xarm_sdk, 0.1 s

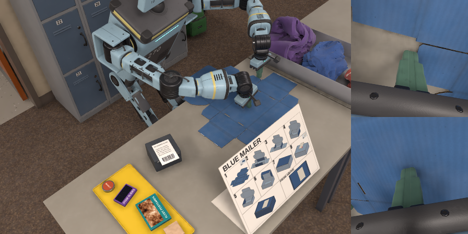R 618 42 15, -1 34 -94, -12 -93 -34, 0. L 541 264 12, 0 1 -100, -12 -99 -1, 0. Base. Camera 1207 -1018 1188, -50 48 -72, 76 65 -9
right.set_servo_cartesian([618.1, 41.6, 15.5, -160.4, 2.9, -6.2])
right.set_gripper_position(0)
left.set_servo_cartesian([541.3, 263.6, 12.1, -179.3, 0.1, -7.1])
left.set_gripper_position(0)
base.move(0.0, 0.0, 0.0)

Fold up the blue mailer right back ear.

right.set_servo_cartesian([618.1, 41.8, 4.6, -160.7, 3.3, -6.2])
left.set_servo_cartesian([542.9, 262.3, 12.1, -179.8, 0.4, -7.2])
base.move(-0.1, 0.2, 0.0)
